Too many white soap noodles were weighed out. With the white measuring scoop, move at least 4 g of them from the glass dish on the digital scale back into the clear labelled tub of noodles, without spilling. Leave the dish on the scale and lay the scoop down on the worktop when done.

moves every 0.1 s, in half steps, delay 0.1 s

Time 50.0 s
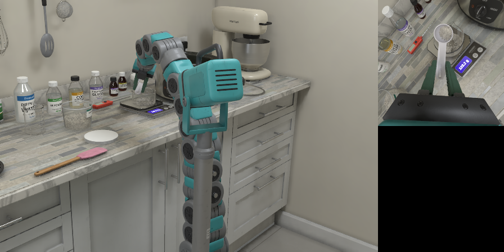C519 R452630724477580556596528499022e499601640

R462496443504476495500
R456498440501480498500
R451500438500480500500
R446500434500478500500
R443498429499478502500
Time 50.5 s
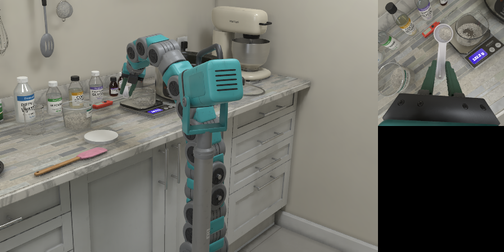C519 R440630708468579553595525520022e500600631

R442498427497478501500
R443498429497478501500
R442498431497478503500
R445498436497480503500
R450498442499482504500
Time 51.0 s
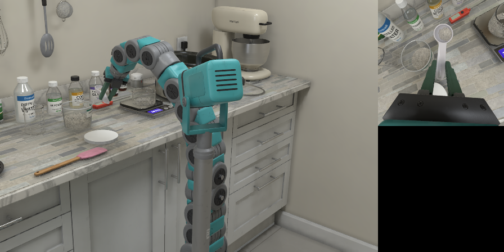C519 R423630688457579544588526539022e497600624

R454498447499486504500
R457500450494494504500
R457502457493498508500
R460504460493502510500
R469504467493504508500
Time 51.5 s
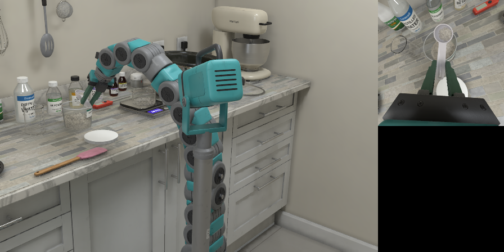C519 R410631674451578538584532544022e493601620

R485502482
R499500497497500501500
hold
hold
hold
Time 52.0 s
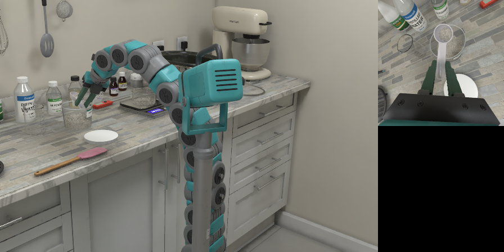C519 R407631671449578537584535542022e491601619

hold
hold
hold
hold
Re504498508
Re508498515
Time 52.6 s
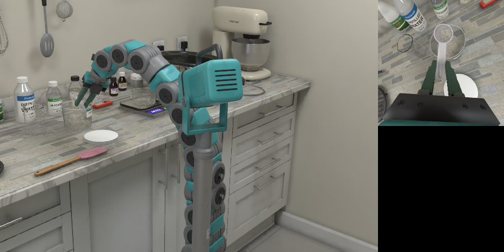C519 R407631671449578537584535542022e491601619

Re508498515
Re506500513
Re506500514
hold
Re504500514
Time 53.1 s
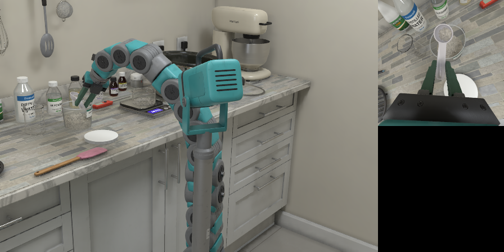C519 R407631671449578536584535542022e494601623

Re506500519
Re505502516
Re504502514
Re502502513
Re501502515
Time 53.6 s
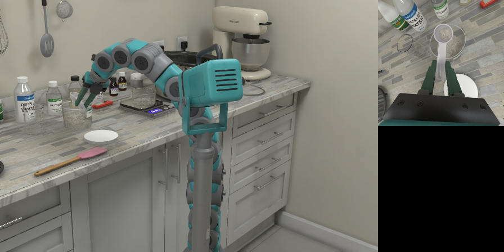C519 R407631671449578537584535542022e495601627

Re503504516
Re502504513
Re501504515
Re501504515
Re499504515
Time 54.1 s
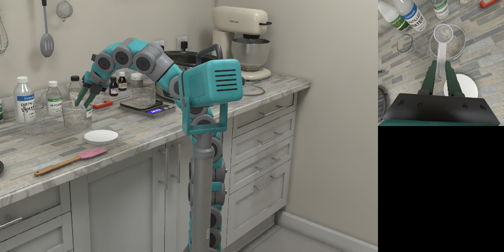C519 R407631671449578536584535542022e496602632

Re499504515
R502498501e499504515
Re497506516
hold
Re498506514
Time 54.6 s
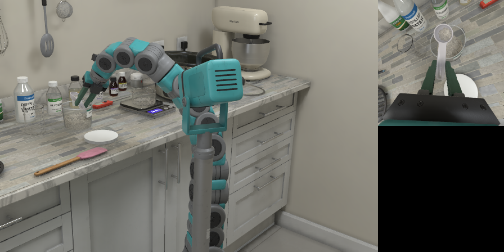C519 R407631671449578536584535542022e496603636

Re498508520
hold
Re496506513
Re496510520
Re494508517
